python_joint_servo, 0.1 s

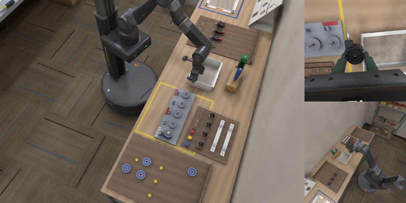R joints -4 50 70 0 60 -12, 647 -18 905, 0 0 -100, -27 96 0, 43. Torso joints 455. Base. Camera 1027 -906 2189, -32 39 -86, 77 64 0
arm.servo_j([-0.078, 0.866, 1.225, 0.005, 1.052, -0.203])
arm.gripper.move(0.043)
torso.move(0.455)
base.move(0.000, 0.000, 0.000)

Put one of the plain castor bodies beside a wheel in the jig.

arm.servo_j([0.008, 0.893, 1.176, 0.000, 1.073, -0.285])
arm.gripper.move(0.030)
